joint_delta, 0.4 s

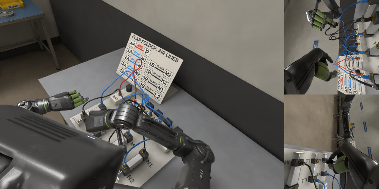R joints 58 19 -60 124 58 -76 -28, 371 76 208, 50 15 -85, -29 96 0, 0, tips 9 34 124, 17 55 125, 6 45 63, -10 42 56, -22 41 51. L joints 16 62 -26 107 -30 31 37, 503 200 206, 84 -42 -35, 24 85 -47, 17, tips 15 -24 125, 15 -70 125, 7 -44 74, -10 -40 66, -21 -39 59. Torso joints 461. Base. Camera -16 -129 826, 70 8 -71, 17 -98 6

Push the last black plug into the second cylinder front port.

R452454435406326607461499t510533485i505469483m500500501r500501500l501499501 L500500500500500500500501t500500500i500500500r500500500l500500500 B500500500
